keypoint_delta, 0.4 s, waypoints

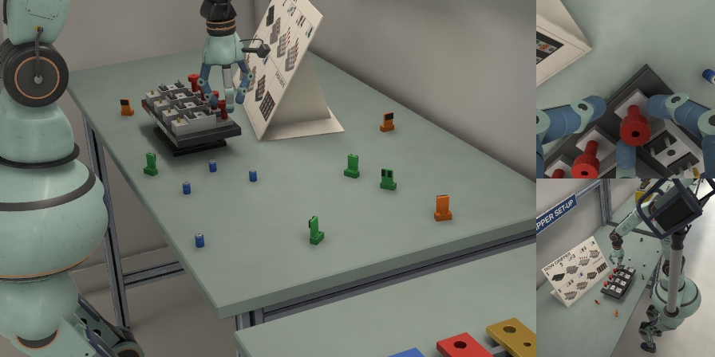R -119 616 1672, 1 100 1, -79 1 -62, 40, tips 0 -27 146, 24 14 147, -24 14 147. Base. Camera 724, -3 43 90, 100 6 0

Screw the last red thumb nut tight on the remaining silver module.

R487500496472501500521499497t500508498i489494496m510494497 B500500500
